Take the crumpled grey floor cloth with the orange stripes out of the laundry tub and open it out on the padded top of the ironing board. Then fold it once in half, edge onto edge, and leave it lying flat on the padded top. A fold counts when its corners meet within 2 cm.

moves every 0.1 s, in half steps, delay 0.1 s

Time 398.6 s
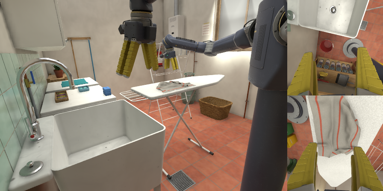C518 R560544585507600504452500588097e638507562 L494520376488599511566500575110e512458284

R563434570494498508500
R560438565496500509500
R538462539498500506500e528472503
R514486515
hold
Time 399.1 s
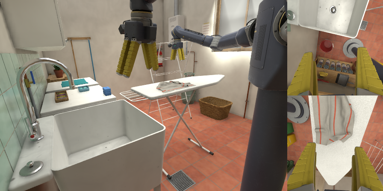C518 R574530599500600499451501587100e646499563 L494520376488599510566500575110e512458284

hold
hold
hold
R497552522500522500460
R496600544500542500460
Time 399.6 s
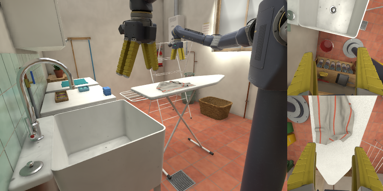C518 R574534601500600500456500590100e646501563 L494520376488599510566500575110e512458285

R496604547500542500460
R497576535502534501500
R496562529503530502500
R498562530503528500460
R497564528503526500460
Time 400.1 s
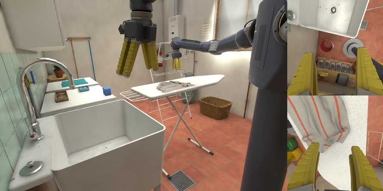C518 R573556611501600499487501599073e642509562 L494520376488599510566500575110e512458284

R496562527502526501460
R497564528502528501460
R497566528502526501460
R498574523502522501464
R499582519503518500500
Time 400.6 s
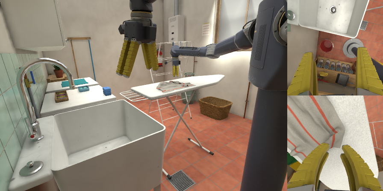C518 R572573618500600499510501599023e635516560 L494520376488599510566500575110e512458284

R499578512503510500500
R500564510502500501500
R508536530502476501500
R515512555503454500500
R521506567506444499500
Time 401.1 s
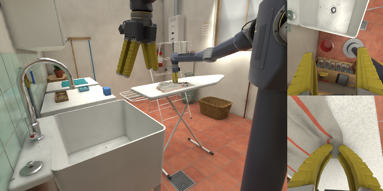C518 R573586625500600500497500600015e626520557 L494520376488599510566500575110e512458284

R526504567509442501500
R531502566516442502500
R532500565520444502500
R525502545516464499500
R510502520508486499500
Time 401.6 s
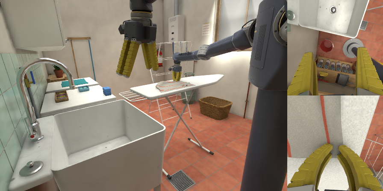C518 R581586640497600509452490587015e618515557 L494520376488599510566500575110e512458285

hold
hold
hold
hold
R504466498502500501500
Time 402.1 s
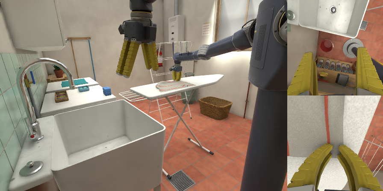C518 R580586641497599511451489587015e619516557 L494520376488599510566500575110e512458284

R506430492
R510412483502500501531
R514412456497500500500
R524410431492500497540
R533408416490500497540e600456512
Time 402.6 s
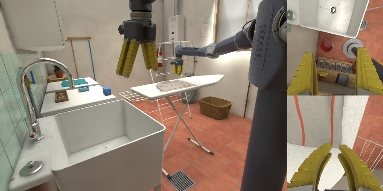C518 R584565632497599511451489587031e642513561 L494520376488599510566500575110e512458284

R532406410487500498540e590444508
R535406407485500497540
R535410410483500496540
R523440440488500496533
R509478477
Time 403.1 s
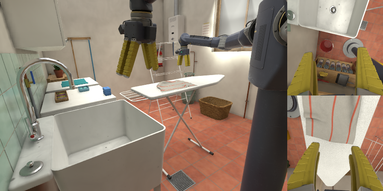C518 R592542610500600503451498587099e662499562 L494520376488599510566500575110e512458284

hold
hold
R501498498
hold
hold
R500498500
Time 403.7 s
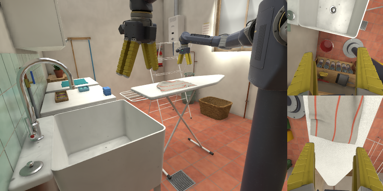C518 R592542610500600501451500587105e662499562 L494520376488599510566500575110e512458284

hold
hold
hold
R509552494500504500500
R518602488499510502500
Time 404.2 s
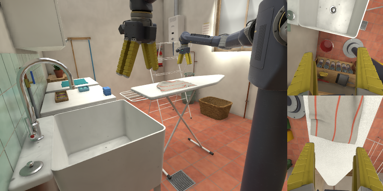C518 R593546609500600500452500588105e663500562 L494520376488599510566500575110e512458284

R524624487499510502500
R523622489499510502500
R519624491500508500500
R513618495500506500500
R508594496
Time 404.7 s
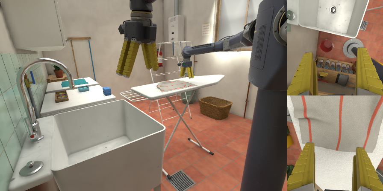C518 R598579607501600499459501591105e668505560 L494520376488599510566500575110e512458284

R509564501
R540530523502498501500
R575510543502496501500
R595508556500494500500
R600508556500492500500
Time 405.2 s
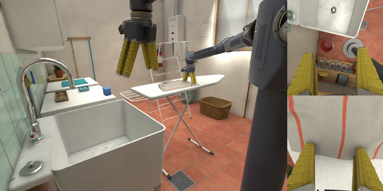C518 R608587613500600500458500591106e670505559 L494520376488599511566500575110e512458284

R600508556500492500500
R600508556500494500500
R600508556500494500500
R593508552501492498500
R560506533
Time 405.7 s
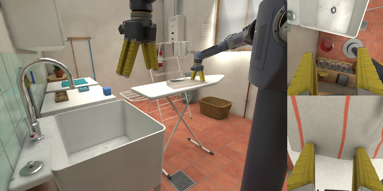C518 R636587629499600500451500587106e676498559 L494520376488599511566500575110e512458284

R523506512
hold
hold
hold
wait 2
R494460498
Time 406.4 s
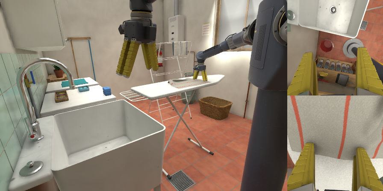C518 R638587630500600500451500587106e677499559 L494520376488599510566500575110e512458284

R482414494500500500493
R455398488
R427414478497500500488
R408428474
R402430472500500500483
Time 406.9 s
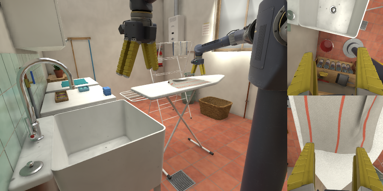C518 R627567627500600500451500587105e677494559 L494520376488599510566500575110e512458284

R400428471
R400430471498500499491
R400430471
R400430471500500500493e423520511
R400428471
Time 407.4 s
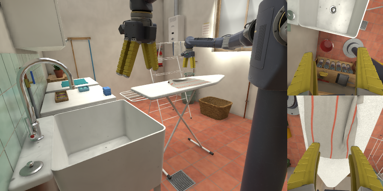C518 R604550620500600500451500587083e666501561 L494520376488599510566500575110e512458285

R407432473
R440458484
R477486494
hold
hold
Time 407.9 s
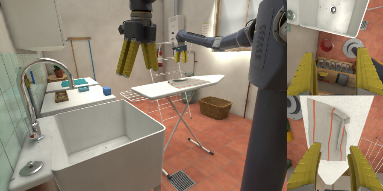C518 R585537615500600500451500587078e650502563 L494520376488599510566500575110e512458285

hold
hold
hold
R502502501
hold
hold
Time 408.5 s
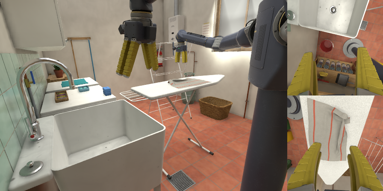C518 R586537615500600500451500587078e650502563 L494520376488599510566500575110e512458284

hold
R482538463
R467578425500504500500
R462596409500506500500
R463596410
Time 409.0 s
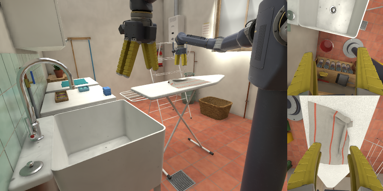C518 R581548605500600501453500588078e655506562 L494520376488599510566500575110e512458284

R462594409497504500500
R463596410497506500500
R467602422
R476604441499502502500
R487590466499502502500
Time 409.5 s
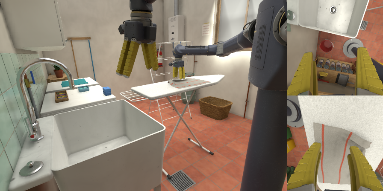C518 R572575583501600500456500590078e655516560 L494520376488599510566500575110e512458284

R496568485
R506536487499496502500
R512512479500492500500
R517508473498490499500
R517508473498490499500
